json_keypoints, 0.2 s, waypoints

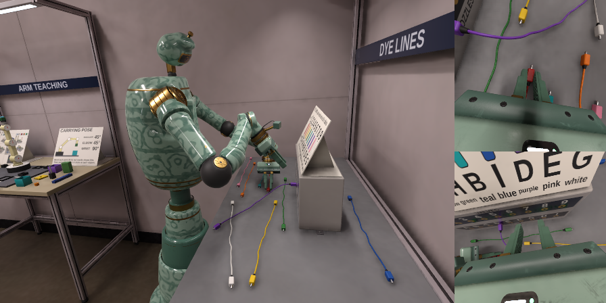R 445 -241 208, 60 -15 -78, -25 -97 -1, 30. L 431 -48 21, -18 -58 -79, -95 30 0, 13. Base. Camera 182 -1105 528, 6 96 -28, 99 -8 -8
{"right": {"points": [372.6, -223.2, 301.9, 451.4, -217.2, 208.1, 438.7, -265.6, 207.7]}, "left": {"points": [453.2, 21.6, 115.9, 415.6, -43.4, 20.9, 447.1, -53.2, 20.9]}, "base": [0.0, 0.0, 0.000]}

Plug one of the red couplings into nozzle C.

{"right": {"points": [372.7, -222.9, 301.8, 451.5, -216.9, 208.1, 438.8, -265.3, 207.7]}, "left": {"points": [453.4, 29.7, 140.5, 424.2, -38.3, 45.5, 443.5, -43.6, 45.4]}, "base": [0.1, 0.0, 0.000]}
